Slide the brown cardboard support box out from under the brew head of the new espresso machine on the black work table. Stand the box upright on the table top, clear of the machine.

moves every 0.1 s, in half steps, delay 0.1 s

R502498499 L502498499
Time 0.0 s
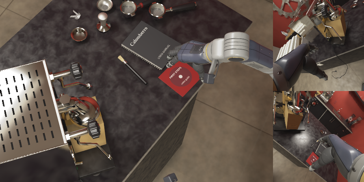C563 R545808422500600500412500548096t515488623i521606624m504606625r487607622l472604602e623809428 L498817320500600500588500452096t515512623i521394624m504394625r487393622l472396602e517813245

Rt500498499i500502499
Rt500492497i500509496m500505498r500503499
Rt498485492i500516491m500514492r500510495l499505497 L503500497
Rt498481487i500522484m500519487r500514491l499511492
R503500497t502483486i500518486m500518486r500520485l498518484
Rt502490490i500511489l499514487
Rt500496496m500506495r500510491
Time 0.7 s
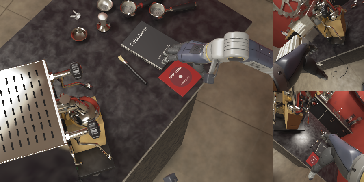C563 R545808422500600500412500548096t514468611i521625612m504624613r487621613l471615595e623809428 L498817320500600500588500452096t515512623i521394624m504394625r487393622l472396602e517814245

Rt499498498l499505494
Rr500501499
R497502497499502503500
R490506497494504508500t500501501i500499501r500499501l501500500
R482514496490506514500l500499501
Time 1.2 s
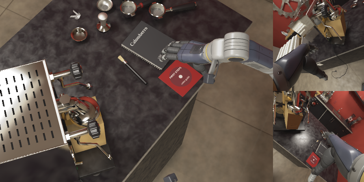C563 R545808422500600500413500548096t515464606i521630607m504630609r487631604l469625583e623809428 L498817320500600500588500452096t515512623i521394624m504394625r487393622l472396602e517814245

R471524496485508518500i500498501m500499501
R464530494480510522500
R461530493479512525500i500499501
R461530491480512526500t500502501i500499501r500499501l501500501
R460532489480512526500t500505503i500497502m500498500r500498502l501499501
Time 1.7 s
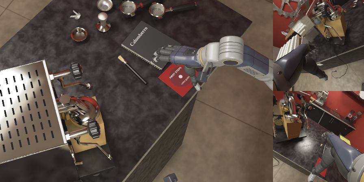C563 R535814420481597486418492556096t515465607i521628608m504629609r487630605l469624584e622821424 L498817320500600500588500452096t515512623i521394624m504394625r487393622l472396602e517814245

R460532489480514526500t500502502i500499501m500499501
R462532488480514526500t500505504i500497502m500497502l500499501
R462532488480514526500t501500500i500499500m500500501e505554466
R462534490480514526500t500506504i500495503m500498501r500499501l500501499
R462534490479514525500t500499499i500501500m501500500
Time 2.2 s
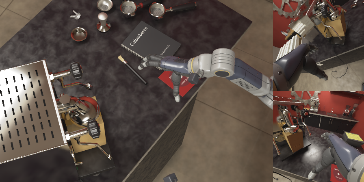C563 R523823417456585472429485568096t515469611i521625611m504627611r487628607l471621588e623837416 L498817320500600500588500452096t515512623i521394624m504394625r487393622l472396602e517814245

R462532488479514525500t500503502i500499501m500498500r500499501
R462532488480514526500t500498499i500502499m500500501r500499501
R464534488480514526500t500504503i500498501m500498501r500499501l500499501
R465534485479516525500t500499499i501500500m500501500r500499501
R464534483481516524500t500505504i500496503m500498501r500498501
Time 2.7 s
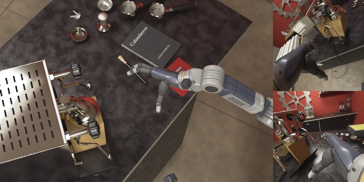C563 R511831414433565464442484580096t515471612i521624611m504626612r488626608l470622588e623851403 L498817320500600500588500452096t515512623i521394624m504394625r487393622l472396602e517814245

R464534481482514526500t500498499i500501500m500501500r500499501
R464532483480514526500t500506504i500497502m500498501r500499501l500499501
R467532484479516525500t500496498i500501500m500501500r500499501
R468534482479516525500t500504502i500496502m500498501l501499501
R468536482480516526500t500496498i500501500m500498502r500499501
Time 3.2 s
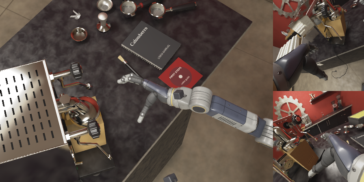C563 R500840410416541465457489590096t515475615i521622613m504625612r488625610l471620589e623860388 L498817320500600500588500452096t515512623i521394624m504394625r487393622l472396602e517814245

R471536483480514526500t500503502i500498501m500498501r500499501
R475534483482514526500t500497499i500501500m500499502
R478528485483514523500t500503502i500497502m500499501
R482522485486510520500t500497498i500501500
R490516489490506514500
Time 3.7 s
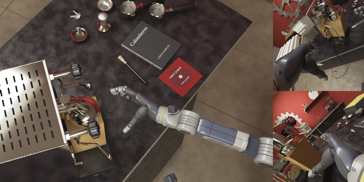C563 R491848406405513472471497596096t515473615i521621614m504623615r488624611l471619590e620865373 L498817320500600500588500452096t515512623i521394624m504394625r487393622l472396602e517814245

R498508494494504506500
R502502499i500501499
hold
hold
hold
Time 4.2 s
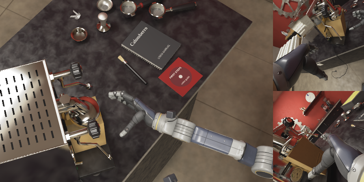C563 R489850404404506474474500597096t515471613i521622614m504622615r488623611l471619590e618866367 L498817320500600500588500452096t515512623i521394624m504394625r487393622l472396602e517814245

hold
hold
R504496501
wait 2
R502498499
R490500497499500503500
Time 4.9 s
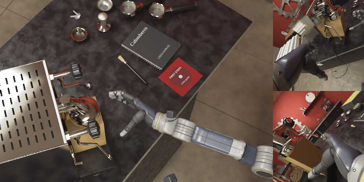C563 R489850404404506474474500597096t515471613i521622613m504622615r488623611l471619590e618866368 L498817320500600500588500452096t515512623i521394624m504394625r487393622l472396602e517814245

R477500495r500499501l500499501
R463500492t500504502i500498501m500499500
R456498490t500503502i500497502m500497502r500496502l500498502
R457498488t500502501i500499500m500500501r500497502l501497503
R464498488t500504502i500498501m500499500r500496503l501496504
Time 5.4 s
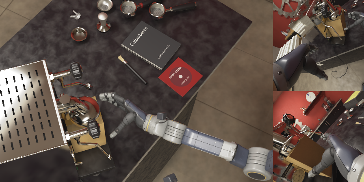C563 R480850403404505474474500597096t515474615i521620615m504621616r488621613l471618591e610864365 L498817320500600500588500452096t515512623i521394624m504394625r487393622l472396602e517814245

R471498489t500502502i500497503m500497503
R478498491t500501501i500499501m500499501
R490498495i500499501m500498502
Rt500500499i500499500
Rt500505502i500496502m500498501
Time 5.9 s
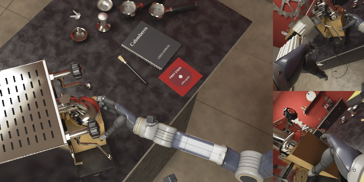C563 R473850400404505474474500597096t515476616i521618616m504619617r488618615l472614595e602860361 L498817319500600500588500452096t515512623i521394624m504394625r487393622l472396602e517814245

R504498501500498500500t500507503i500495503m500498501r500495503l500496503
Rt500502502i500497503m500495504r500494504l500495504
Rt500501501i500498502r500494503
R503498501t500496498i500497502m500495503r500494503l500495503
Ri500494503m500494503r500494503l500496503
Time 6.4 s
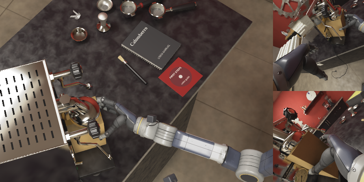C563 R474850400404505473473500596096t515480619i521614620m504614621r488612619l472610599e603860362 L498817320500600500588500452096t515512623i521394624m504394625r487393622l472396602e517814245

Ri500495503m500494503l500496503
Ri500496503m500495503r500496501l500496503
Ri500496503m500495502r500496500l500495503
Ri500495502m500495501r500494500
Ri500495502m500495500r500494500l500497502
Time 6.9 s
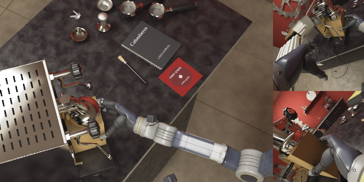C563 R473850400404505473473500596096t515477616i521607624m504606625r488604621l472603603e603860362 L498817320500600500588500452096t515512623i521394624m504394625r487393622l472396602e517814245

Rm500495500r500494500l500499500
Ri500502499m500495500r500494500
Rt500499499m500495500r499494500l500496502
Rt500497498m500495500r499494500l500495503
Rt500496497m500495500r500499500l500495502
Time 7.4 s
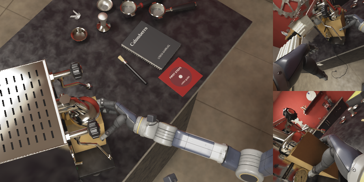C563 R474850401404505473473500596096t515474615i521604625m504598625r488595621l473597606e603860362 L498817320500600500588500452096t515512623i521394624m504394625r487393622l472396602e517814245

Rt500495497m500495500
Rm500495500l500495502 L503498501
Rm500495500
Rt500501500i500499500m500499500r500499500l500502499
Rt500505503i500497501m500499500r500498500
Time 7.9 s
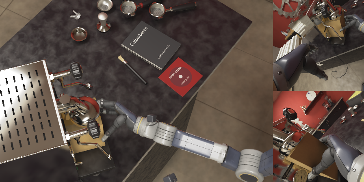C563 R473850401404505473473500596096t515469612i521603625m504592625r488595621l473591609e603860362 L498817320500600500588500452096t515512623i521394624m504394625r487393622l472396602e517813245

Rt500511506i500495502m500498500r500497501l500503499
Rt500511506i500496501m500497500r500497501
Rt501508505i500496501m500496500
R503498503m500495500
R510498505i500496501m500494500l500499500
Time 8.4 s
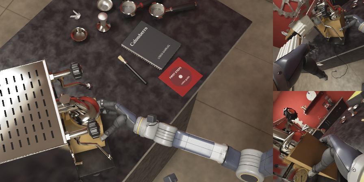C563 R474850400404505473473500596096t515475616i521598627m504592625r488592622l473594608e603860362 L498817320500600500588500452096t515512623i521394624m504394625r487393622l472396602e517813245

R522498507t499505502
R534498511i500495501m500494500r500498500l499500500
R541498513
R541498513m500494500r500499500
R534500511t501507502m500496499r500499500l500498501 L504498501
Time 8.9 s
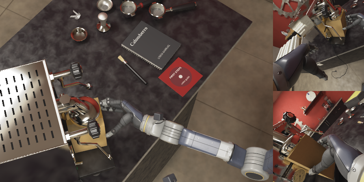C563 R480850403404505474473500596096t515479618i521593628m504589626r488591622l472594608e608863365 L498817320500600500588500452096t515512623i521394624m504394625r487393622l472396602e517813245

R521502505t501506502i500499499
R499498498t501506502i500498499m500499499l501497501
Rt500504502m500499500l501500500 L502500499
Rt500504501i500499499m500498500r500499500l500498501
Rt500503501i500499500m500498500
